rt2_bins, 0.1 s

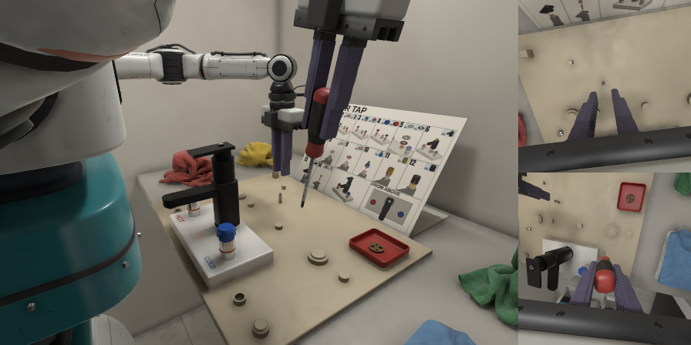R 395 -112 302, 0 21 -98, 0 -98 -21, 29. L 532 166 118, -1 0 -100, 0 -100 0, 26. Base. Camera 117 -397 382, 49 79 -36, 85 -53 -2

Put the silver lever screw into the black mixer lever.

0 128 128 128 128 128 128 254 129 128 120 128 128 128 203 128 128 128
